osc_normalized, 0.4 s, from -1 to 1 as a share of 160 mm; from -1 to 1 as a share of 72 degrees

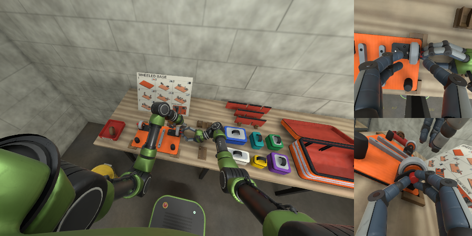R 562 67 898, 12 99 -9, 75 -3 66, 5, tips 0 -13 144, 12 11 146, -12 7 146. L 555 107 973, 26 0 -97, -1 -100 0, 37, tips 0 27 145, 12 -26 147, -12 -26 147. Base. Head 12 53. Camera 107 16 1664, 59 12 -80, 20 -98 0

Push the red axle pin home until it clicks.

[0.002, 0.010, -0.002, 0.000, 0.000, 0.000, 0.82, 0.000, -0.149, 0.064, 0.000, 0.149, 0.058, 0.000, 0.103, 0.046, 0.000, 0.000, 0.000, 0.000, 0.000, 0.000, 0.42, 0.000, 0.000, 0.000, 0.000, 0.000, 0.000, 0.000, 0.000, 0.000, 0.000, 0.000, 0.000, 0.000, 0.000]
